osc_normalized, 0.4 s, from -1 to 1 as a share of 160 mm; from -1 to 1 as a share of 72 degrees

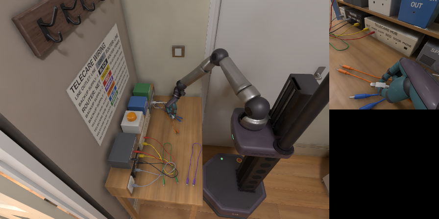R 520 -187 824, -21 46 -87, 91 41 0, 1, tips 14 34 125, 18 56 127, 6 44 63, -10 41 57, -22 41 52. Base. Camera 394 685 1845, 14 -67 -73, -99 -13 -6

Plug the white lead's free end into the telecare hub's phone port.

[0.168, 0.036, 0.063, 0.004, -0.004, -0.258, 1.00, 0.000, 0.000, 0.000, 0.000, 0.000, 0.000, 0.000, 0.000, 0.000, -0.001, 0.007, -0.006, 0.000, 0.000, 0.000, 0.000, 0.000, 0.000]
